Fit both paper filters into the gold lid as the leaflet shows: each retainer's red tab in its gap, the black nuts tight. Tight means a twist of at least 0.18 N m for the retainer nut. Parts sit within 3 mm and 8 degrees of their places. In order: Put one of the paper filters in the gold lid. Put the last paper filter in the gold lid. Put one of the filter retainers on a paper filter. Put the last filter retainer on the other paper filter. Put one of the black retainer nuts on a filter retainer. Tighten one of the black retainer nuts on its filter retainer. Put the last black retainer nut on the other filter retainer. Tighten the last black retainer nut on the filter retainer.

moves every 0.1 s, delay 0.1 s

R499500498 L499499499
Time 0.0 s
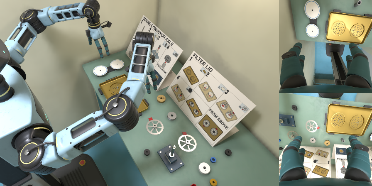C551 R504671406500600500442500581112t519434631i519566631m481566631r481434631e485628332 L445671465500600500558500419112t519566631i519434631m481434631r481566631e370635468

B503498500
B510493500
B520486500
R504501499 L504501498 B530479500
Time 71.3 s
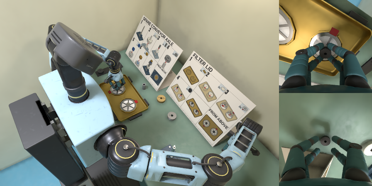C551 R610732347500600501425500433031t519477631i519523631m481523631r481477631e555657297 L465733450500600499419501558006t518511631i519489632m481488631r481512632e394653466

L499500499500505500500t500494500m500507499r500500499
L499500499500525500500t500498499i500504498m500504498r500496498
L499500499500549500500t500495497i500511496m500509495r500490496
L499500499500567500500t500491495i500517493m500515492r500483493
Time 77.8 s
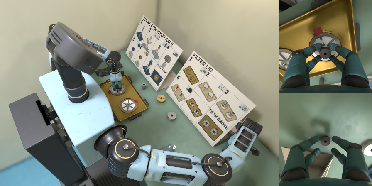C551 R610732347500600501425500433031t519477631i519523631m481523631r481477631e555657297 L465733450500600501484499599020t519518631i519482631m481482631r481518631e394653466

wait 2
Lt500495500i500505500m500505500r500496500
L499499500499500500500
Lt500495500i500505500m500505500r500496500
Lt500495500i500505500m500505500r500496500
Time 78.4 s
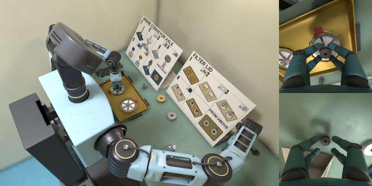C551 R610732347500600501425500433031t519477631i519523631m481523631r481477631e555657297 L465733450500600500484500599014t519515631i519485631m481485631r481516631e394654466

L499500499t500495500i500505500m500505500r500496500
Lt500495500i500505500m500501500r500496500
Lt500494500i500505500r500498500
L499500500500505500500t500494500i500505500r500501500
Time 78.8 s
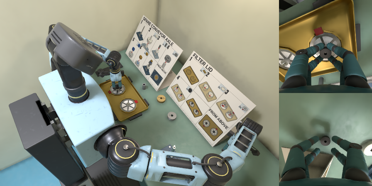C551 R610732347500600501425500433031t519477631i519523631m481523631r481477631e555657297 L465733450500600500483500599004t519510631i519490631m481488632r481513631e394653466

L499500500500524500500t500498499i500502499m500503499r500498499
L499500500500547500500t500489494i500518491m500520491r500481492
L500500499500564500500t500481488i500529480m500532481r500469482
L500500499500571500500t499478485i500534475m500535476r500466477e503498502
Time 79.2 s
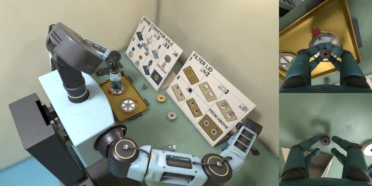C551 R610732347500600501425500433031t519477631i519523631m481523631r481477631e555657297 L465733450500600499505501600000t519506631i519492631m481490631r481511631e394654466

L499500499500573500500t499477484i500536472m500535473r500465474
L499499500500574499500t498478484i500536469m500535471r500464471
L499498499500574499500i500537468r500464471
L499498499500574499500
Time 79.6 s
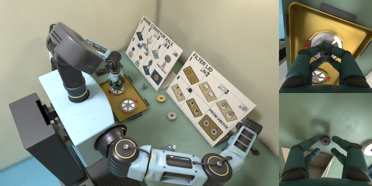C551 R610732347500600501425500433031t519477631i519523631m481523631r481477631e555657297 L465734450499600500577501564000t520500627i519495630m481496629r481507629e395653466

L499499499500574500500i500538467
L499499499500574500500e502496502
L499499499500574500500t498480486m500530474
L499499499500574499500
